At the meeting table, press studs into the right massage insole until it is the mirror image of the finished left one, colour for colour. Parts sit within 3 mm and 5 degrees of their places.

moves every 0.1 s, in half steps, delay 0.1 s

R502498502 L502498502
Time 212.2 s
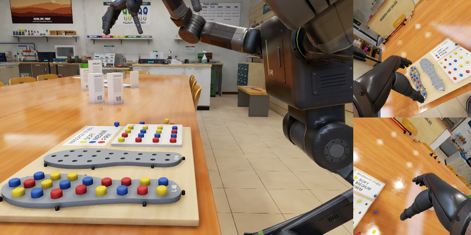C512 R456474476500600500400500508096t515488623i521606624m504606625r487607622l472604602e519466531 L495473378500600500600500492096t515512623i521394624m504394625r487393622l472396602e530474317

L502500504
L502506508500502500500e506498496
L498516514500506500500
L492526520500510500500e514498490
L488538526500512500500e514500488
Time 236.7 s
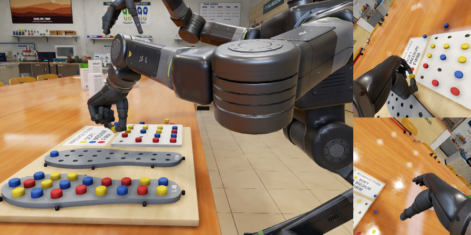C512 R456474476500600500400500508096t515488623i521606624m504606625r487607622l472604602e519466531 L459542406500600499573500431004t518467606i518440608m507457564r490459557l479460552e523504326

L432498445
L436500449r500499499
L446502458
L460506470e490496510
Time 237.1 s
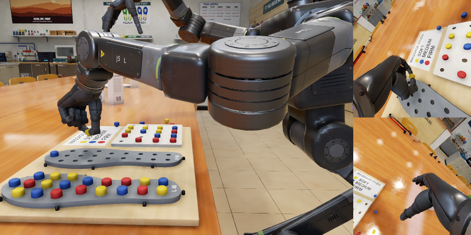C512 R456474476500600500400500508096t515488623i521606624m504606625r487607622l472604602e519466531 L446542396500600500573499431004t518467606i518440608m507456563r490458557l478459551e521503328

L474510480
L486516490
L496516496
L500514500
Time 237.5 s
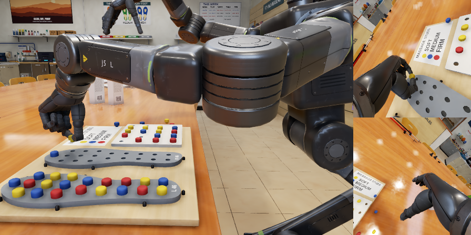C512 R456474476500600500400500508096t515488623i521606624m504606625r487607622l472604602e519466531 L440544391500600500573500431004t518467606i518440608m507456563r490458556l478459551e520503329

L502508502
L502504502
L502502502
hold
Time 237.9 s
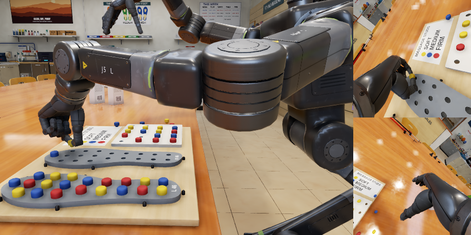C512 R456474476500600500400500508096t515488623i521606624m504606625r487607622l472604602e519466531 L440547391500600500573500431004t518467606i518440608m507456563r490458556l478459551e520504329

hold
hold
L504500500
L506502500
L506504498
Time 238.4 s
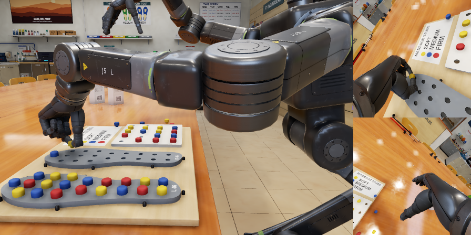C512 R456474476500600500400500508096t515488623i521606624m504606625r487607622l472604602e519466531 L440547391500600500573500431004t518467606i518440608m507456563r490458556l478459551e520504329

L504504500
L504504500
L502504500
L502504500
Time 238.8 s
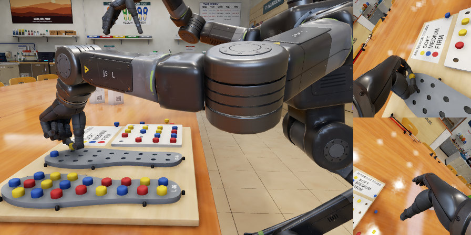C512 R456474476500600500400500508096t515488623i521606624m504606625r487607622l472604602e519466531 L440549391500600500573500431004t518467606i518440608m507456563r490458556l478459551e521505329

L502504500
L504506500
L504510500
L504512500t500493498i502509496m500499500r500499500
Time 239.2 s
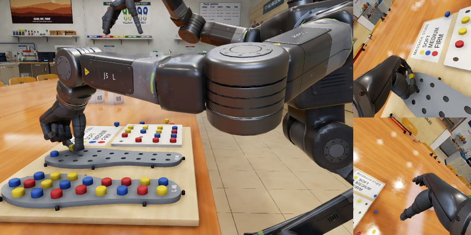C512 R456474476500600500400500508096t515488623i521606624m504606625r487607622l472604602e519466531 L440549390500600500573500431004t518467606i518440608m507456563r490458556l478459551e521505329

L502514502
L504512502
L504512500
hold
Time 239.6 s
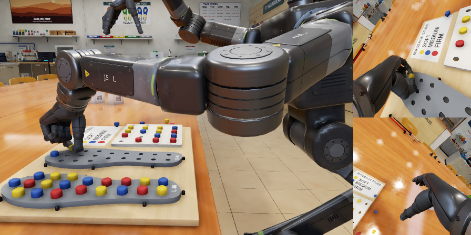C512 R456474476500600500400500508096t515488623i521606624m504606625r487607622l472604602e519466531 L440550391500600500573500431003t516466605i519440607m507455563r490457556l478459551e521506329

L504512500
hold
Lt502495500
hold
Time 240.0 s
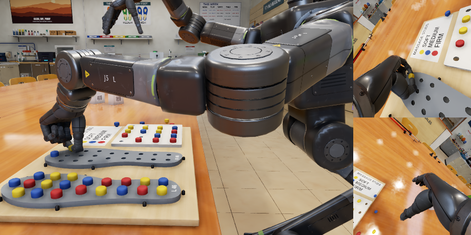C512 R456474476500600500400500508096t515488623i521606624m504606625r487607622l472604602e519466531 L440550390500600500573500431003t516466604i519440607m507455563r490457556l478459551e521506329

hold
L506508500
L506504500
L506498500
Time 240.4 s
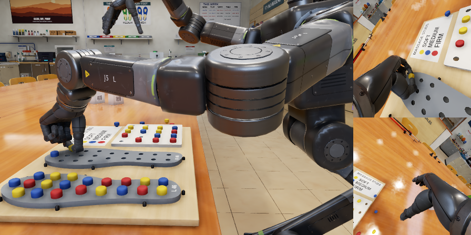C512 R456474476500600500400500508096t515488623i521606624m504606625r487607622l472604602e519466531 L440550390500600500573500431003t517466605i519440607m507455563r490457556l478459551e521506329

L504494500
L504488502
L502482502
L500480502
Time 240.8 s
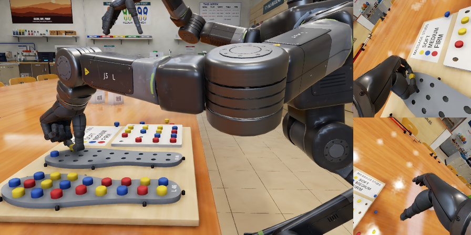C512 R456474476500600500400500508096t515488623i521606624m504606625r487607622l472604602e519466531 L440549391500600500573500431004t518467607i519441608m507455563r490457556l478459551e521505329

L500482502
hold
L502492502
hold
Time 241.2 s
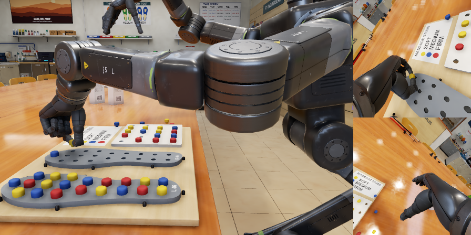C512 R456474476500600500400500508096t515488623i521606624m504606625r487607622l472604602e519466531 L440547391500600500573500431004t518467607i519441608m507455563r490457556l478459551e520504329

hold
hold
L502502502
L502506502
L502508502
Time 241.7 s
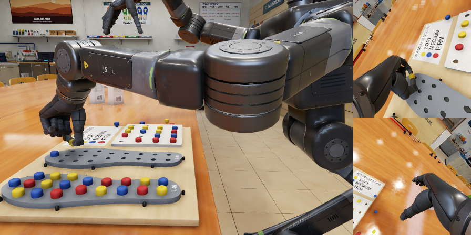C512 R456474476500600500400500508096t515488623i521606624m504606625r487607622l472604602e519466531 L440547391500600500573500431004t518467607i519441608m507455563r490457556l478459551e521504329

L502508500
L502506500
hold
L502500500
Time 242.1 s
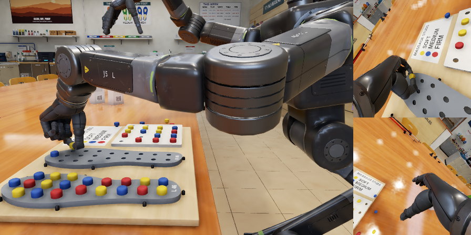C512 R456474476500600500400500508096t515488623i521606624m504606625r487607622l472604602e519466531 L440548391500600500573500431004t518467607i519441608m507455563r490457556l478459551e521505329

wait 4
L502498500
L502500500
L502502500
L502502502
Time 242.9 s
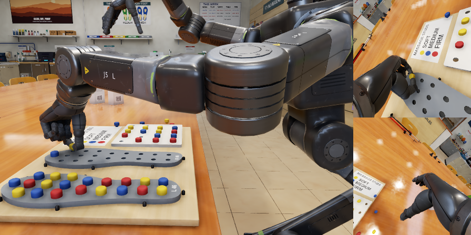C512 R456474476500600500400500508096t515488623i521606624m504606625r487607622l472604602e519466531 L440549390500600500573500431004t518467607i519441608m507455563r490457556l478459551e521505329

L500502502
L500502502
L502502500
L502502500
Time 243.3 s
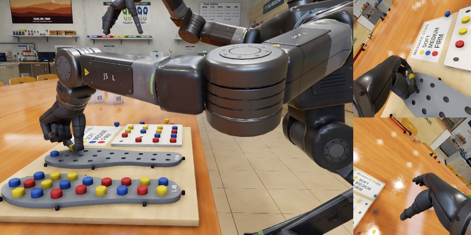C512 R456474476500600500400500508096t515488623i521606624m504606625r487607622l472604602e519466531 L440550391500600500573500431004t518467607i519441608m507455563r490457556l478459551e521505329

hold
hold
hold
hold
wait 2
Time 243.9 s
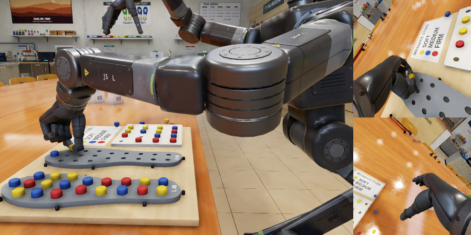C512 R456474476500600500400500508096t515488623i521606624m504606625r487607622l472604602e519466531 L440550391500600500573500431004t518467606i519441608m507455563r490457556l478459551e521506329

Lt502494498i501508495
L502502502
hold
hold
L500500500
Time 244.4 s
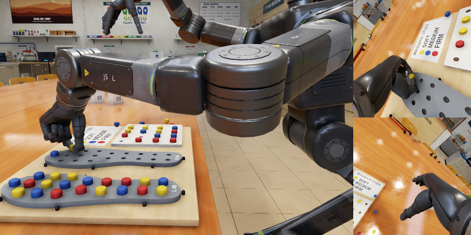C512 R456474476500600500400500508096t515488623i521606624m504606625r487607622l472604602e519466531 L440550391500600500573500431004t519467607i518441607m507455563r490457556l478459551e521506329

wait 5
L502498500
hold
L504500500
L504502502
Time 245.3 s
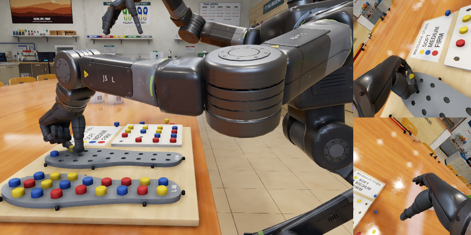C512 R456474476500600500400500508096t515488623i521606624m504606625r487607622l472604602e519466531 L440550391500600500573500431005t519468607i518441607m507455563r490457556l478459551e521506329

L504504502
hold
L504506502
hold
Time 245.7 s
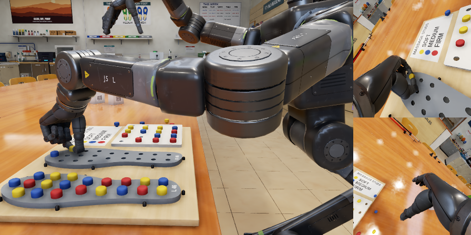C512 R456474476500600500400500508096t515488623i521606624m504606625r487607622l472604602e519466531 L440551391500600500573500431004t519467606i518441607m507455563r490457556l478459551e521506329

hold
hold
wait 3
L504502502t500497499i501504498
L502500502t500499500i500501500
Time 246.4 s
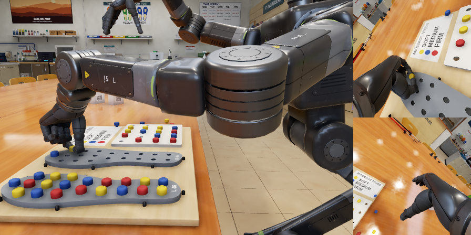C512 R456474476500600500400500508096t515488623i521606624m504606625r487607622l472604602e519466531 L440551391500600500573500431004t519467606i518441607m507455563r490457556l478459551e521506329

L502496502t500501500i500499500
L502494500t500502500i500499500
Lt500503500i500498500
L502492500t500503500i500498500
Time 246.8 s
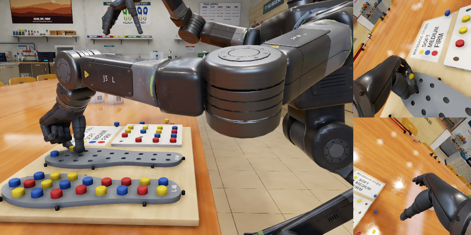C512 R456474476500600500400500508096t515488623i521606624m504606625r487607622l472604602e519466531 L440550391500600500573500431007t519469606i518439607m507455563r490457556l478459551e521506329

L502488500t500504500i499497500
L502484500t499502500i499497500m500501504r500502502l500501502
L502482502i499497500m500501506r500501504l500502505
L502478502m500500506r500503505l500501504
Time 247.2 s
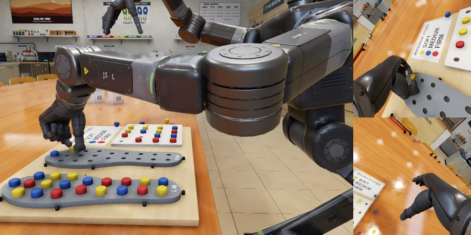C512 R456474476500600500400500508096t515488623i521606624m504606625r487607622l472604602e519466531 L440549390500600500573500431012t518473606i518436607m507455565r490458557l478459552e521505329

L502476502m499500506r500501506
L502478502m499501505l500500502
L502484502m500501504r500499503
L502490502r500500502l500500502
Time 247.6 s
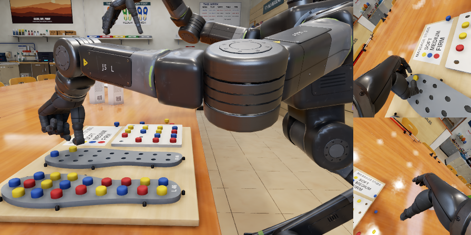C512 R456474476500600500400500508096t515488623i521606624m504606625r487607622l472604602e519466531 L440545390500600500573500431012t518473606i517434607m506456572r490460564l478460556e520504329

L502494502r500500502
Ll501500502
Ll501501502
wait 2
L502502502
L502510502e500498500
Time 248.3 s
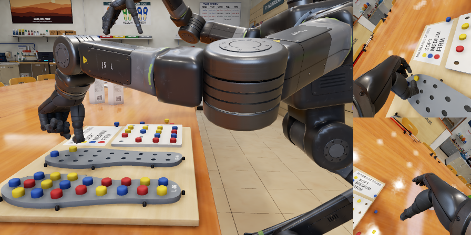C512 R456474476500600500400500508096t515488623i521606624m504606625r487607622l472604602e519466531 L440544391500600500573500431012t518473606i517434607m507456574r490460566l479461560e520504329

L502516502
L500518500
L500518502
L502518502
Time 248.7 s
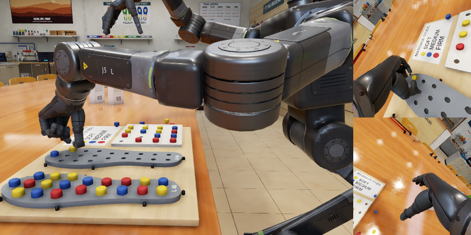C512 R456474476500600500400500508096t515488623i521606624m504606625r487607622l472604602e519466531 L440548391500600500573500431012t518473606i517434607m507456574r490460566l479461560e520504329

L502512502
L504508500
hold
L502500500
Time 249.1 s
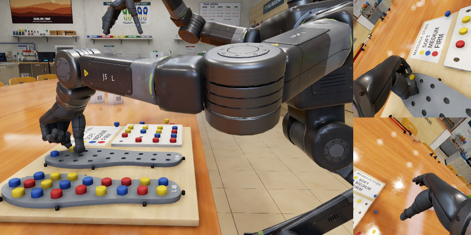C512 R456474476500600500400500508096t515488623i521606624m504606625r487607622l472604602e519466531 L440550391500600500573500431012t518473606i517434607m507456574r490460566l479461560e520505329

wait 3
Lt500495500i501505500
hold
Li501505500
Lt500498500i500505500
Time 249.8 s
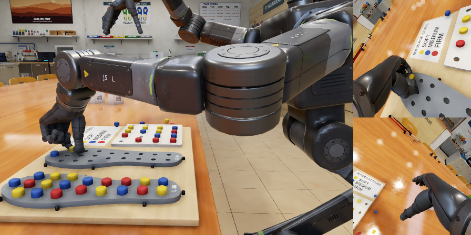C512 R456474476500600500400500508096t515488623i521606624m504606625r487607622l472604602e519466531 L440550391500600500573500431007t518469607i518438608m507456574r490460566l479461560e521505329

Lt500503500i499500500
Lt500501499i500501499m500500499r500500499l500500499
Lm500500497r500500497l500500498
Lt500498499i500503499l500500497
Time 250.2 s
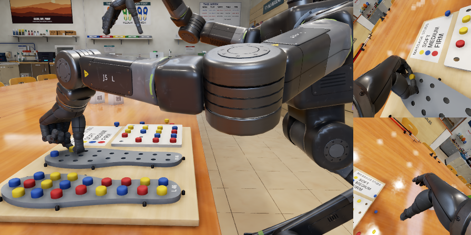C512 R456474476500600500400500508096t515488623i521606624m504606625r487607622l472604602e519466531 L440550391500600500573500431007t518470607i518439608m507456574r490460566l479461559e521505329

Lm500500497r500500497
Lm500500497r500500497l500499498
Lt500498499r500499498
Ll500499499
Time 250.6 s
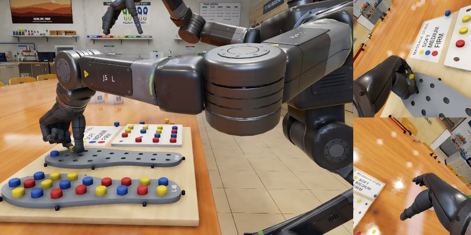C512 R456474476500600500400500508096t515488623i521606624m504606625r487607622l472604602e519466531 L440550391500600500573500431005t518469606i518441607m507456570r490460562l479461556e521505329

Lr500499499
Lt500499500
hold
hold
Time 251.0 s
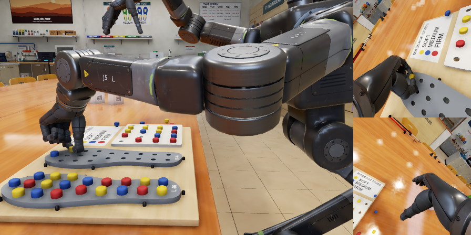C512 R456474476500600500400500508096t515488623i521606624m504606625r487607622l472604602e519466531 L440550391500600500573500431005t518468606i518440608m507456568r490459561l478460555e521505329

hold
hold
L502496502
L504494502
L502492502
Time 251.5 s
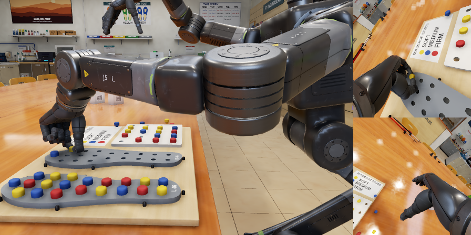C512 R456474476500600500400500508096t515488623i521606624m504606625r487607622l472604602e519466531 L440550391500600500573500431005t518468606i518440608m507456568r490459561l478460555e521505329

L502490500
hold
L502492500
hold
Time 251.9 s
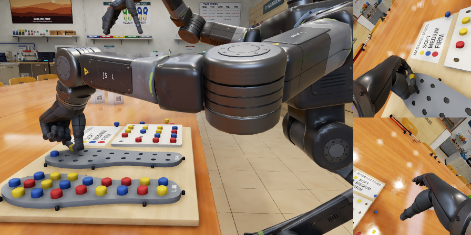C512 R456474476500600500400500508096t515488623i521606624m504606625r487607622l472604602e519466531 L440549391500600500573500431005t518468606i518440608m507456568r490459561l478460555e520505329

hold
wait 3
L504500502
hold
L504502500
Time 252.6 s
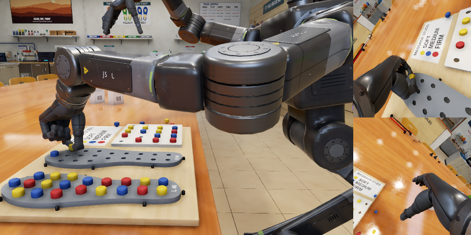C512 R456474476500600500400500508096t515488623i521606624m504606625r487607622l472604602e519466531 L440549391500600500573500431005t518468606i518440608m507456568r490459561l478460555e520505329

L502500500
L500500500
L500502500
hold
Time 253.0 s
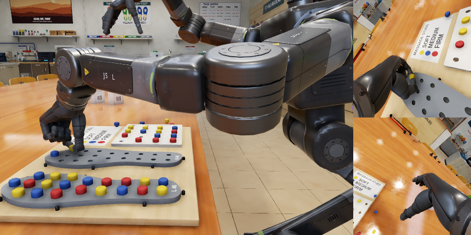C512 R456474476500600500400500508096t515488623i521606624m504606625r487607622l472604602e519466531 L440550391500600500573500431005t518468606i518440608m507456568r490459561l478460555e521505329

L502502502
L502500502
hold
hold
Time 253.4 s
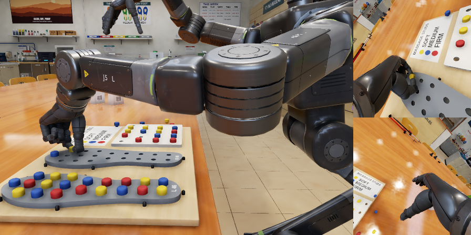C512 R456474476500600500400500508096t515488623i521606624m504606625r487607622l472604602e519466531 L440550391500600500573500431005t518468606i518440608m507456568r490459561l478460555e521505329

Li500502500
Lt500501500i500501500
Li500499500
Lt500502500i500498500
Lt500502500i500497500
Lt500502500
Li499497500
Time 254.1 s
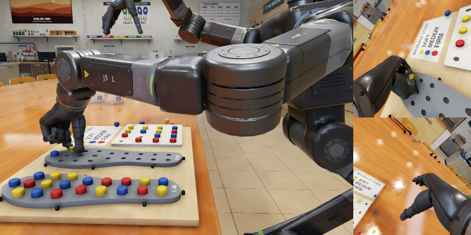C512 R456474476500600500400500508096t515488623i521606624m504606625r487607622l472604602e519466531 L440550391500600500573500431008t518470607i518438607m507456568r490459561l478460555e521505329

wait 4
L502496502
hold
L504494504
Lt500499500m500500503r500500502l500500502
Lm500500504
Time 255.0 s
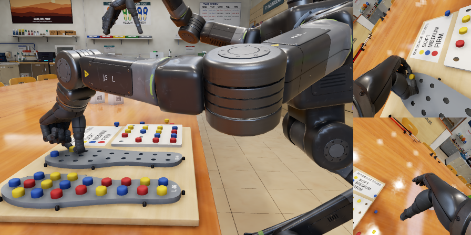C512 R456474476500600500400500508096t515488623i521606624m504606625r487607622l472604602e519466531 L440550391500600500573500431010t518471607i518436608m507456568r490459561l478460555e521505329

Lm500500504
Lm500500503r500500502l500500502
hold
Lr500500502
Ll501501501
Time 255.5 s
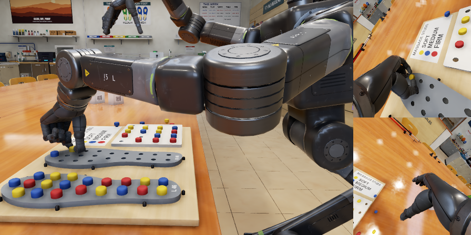C512 R456474476500600500400500508096t515488623i521606624m504606625r487607622l472604602e519466531 L440550391500600500573500431009t518470607i518435608m507457574r490459564l478460559e521505329

Lt499497500i500503500r500501502
Lt500495500i501505500
hold
Lt500498500i500505500
Lt500500499i500502499r500500499
